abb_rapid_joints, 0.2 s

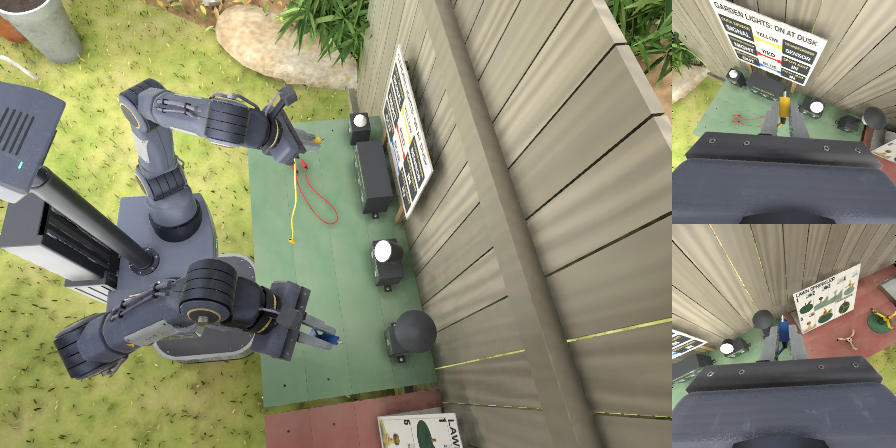R joints -9 5 13 51 -45 84 21, 493 -339 616, 70 -25 -66, -34 -94 0, 14. L joints -56 26 -11 47 -49 95 50, 496 72 580, 65 26 -71, 37 -93 0, 14. Torso joints 522. Base. Camera 471 -425 1315, 8 38 -92, 100 -9 5
T_ROB_R: MoveAbsJ [-9.3,5.5,13.0,51.2,-45.3,83.6,21.0], vmax, fine, tool0;
T_ROB_R: g_MoveTo 13.8;
T_ROB_L: MoveAbsJ [-55.6,26.5,-11.3,47.2,-49.4,94.8,49.9], vmax, fine, tool0;
T_ROB_L: g_MoveTo 13.8;
Set_torso [521.8];
Set_base [0.0,0.0,0.0];

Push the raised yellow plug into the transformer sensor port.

T_ROB_R: g_MoveTo 0.0;
T_ROB_L: g_MoveTo 0.0;
